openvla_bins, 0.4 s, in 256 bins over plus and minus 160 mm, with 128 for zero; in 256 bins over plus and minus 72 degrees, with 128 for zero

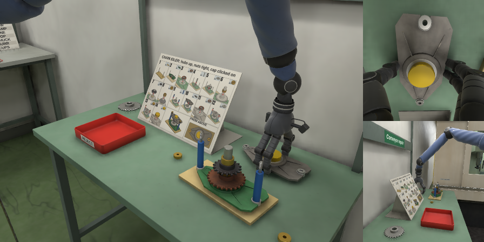R 304 127 977, -1 90 43, -75 28 -60, 105, tips 0 -68 176, 15 60 178, -15 60 178. Base. Camera 562, 0 -90 -44

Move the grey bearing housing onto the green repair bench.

128 130 129 128 128 128 144 128 102 133 128 151 133 128 150 133 128 128 128
